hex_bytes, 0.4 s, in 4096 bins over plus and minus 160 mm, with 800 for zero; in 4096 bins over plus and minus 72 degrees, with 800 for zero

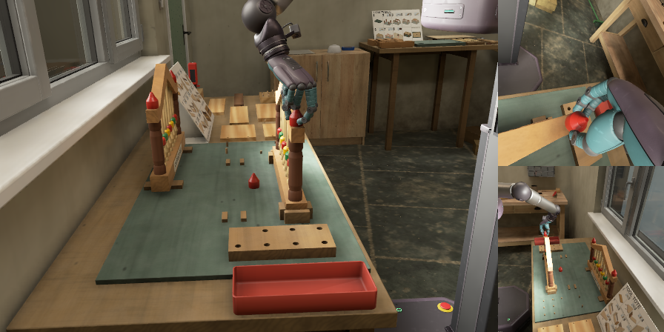R 98 247 965, -7 99 8, 73 11 -68, 22, tips 13 28 124, 24 66 125, 6 65 124, -11 43 56, -22 42 51. Base. Camera 510, -1 35 94, 100 3 0

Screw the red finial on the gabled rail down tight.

80B7FB8037F5855B40EB37E074B83E81285782080883981B800800800800800800800800800
